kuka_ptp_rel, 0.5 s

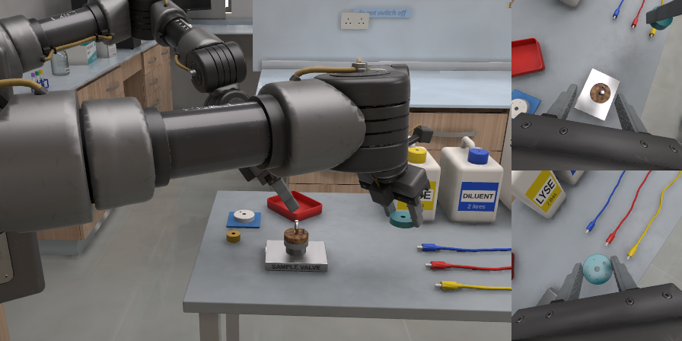R joints 91 12 -96 63 -60 -15 -55, 746 -104 127, 50 12 -86, 23 -97 0, 46. L joints 105 14 -115 104 -54 -21 -22, 601 57 132, 50 -18 -84, -34 -94 0, 64. Torso joints 753. Camera 89 -722 537, 46 81 -35, 87 -49 0

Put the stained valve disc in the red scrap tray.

R: PTP_REL {A1 0.01, A2 -0.18, A3 -0.17, A4 -2.50, A5 0.32, A6 1.14, A7 -1.11}
R: GRIP(36.6)
L: PTP_REL {A1 -2.67, A2 -2.01, A3 -0.43, A4 -4.10, A5 1.92, A6 0.12, A7 -3.67}
